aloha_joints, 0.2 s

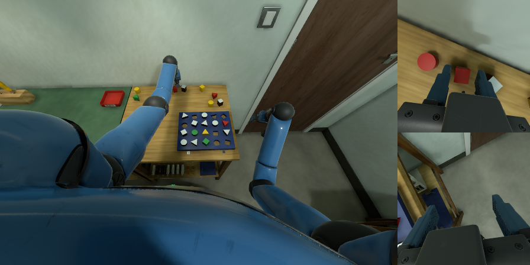R joints 0 17 113 0 -104 0, 586 -214 880, 43 0 -90, 0 -100 0, 94. L joints 11 56 39 -8 -72 19, 788 379 850, 36 20 -91, 48 -88 0, 43. Torso joints 577. Base. Camera 95 17 1486, 48 13 -87, 25 -97 0
[0.188, 0.969, 0.679, -0.132, -1.250, 0.332, 0.46, -0.005, 0.299, 1.969, -0.007, -1.820, 0.003, 1.00, 0.577, 0.000, 0.000, 0.000]

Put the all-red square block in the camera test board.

[0.188, 0.973, 0.620, -0.135, -1.195, 0.340, 0.46, -0.005, 0.299, 1.969, -0.007, -1.820, 0.003, 1.00, 0.577, 0.000, 0.000, 0.000]
